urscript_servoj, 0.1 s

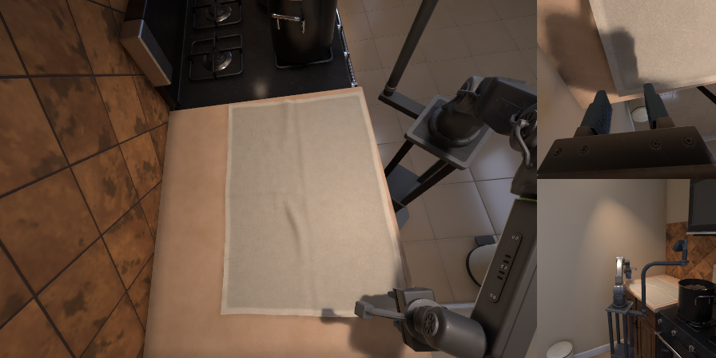R joints -19 45 66 -2 73 65, 531 124 74, -5 -6 -100, -71 -70 8, 46. Camera 629 -67 704, -21 -33 -92, -66 74 -12
servoj([-0.3303, 0.7803, 1.1585, -0.0373, 1.2707, 1.1350])
rq_move(129)

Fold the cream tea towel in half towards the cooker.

servoj([-0.3286, 0.7971, 1.1717, -0.0365, 1.2394, 1.1338])
